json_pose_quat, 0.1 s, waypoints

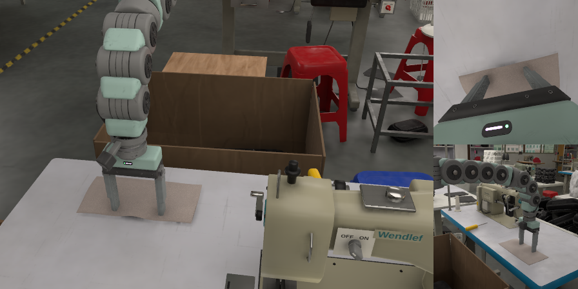R 769 -80 14, 0 0 -100, 0 -100 0, 90. Base. Camera 1448 189 641, -82 -12 -55, -14 99 0
{"arm": {"position": [0.769, -0.080, 0.014], "rotation": [0.000, 1.000, -0.001, -0.002], "gripper": 0.090}, "base": [0.000, 0.000, 0.000]}

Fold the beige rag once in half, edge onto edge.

{"arm": {"position": [0.769, -0.078, 0.010], "rotation": [0.000, 1.000, 0.006, 0.000]}, "base": [0.002, 0.000, 0.000]}
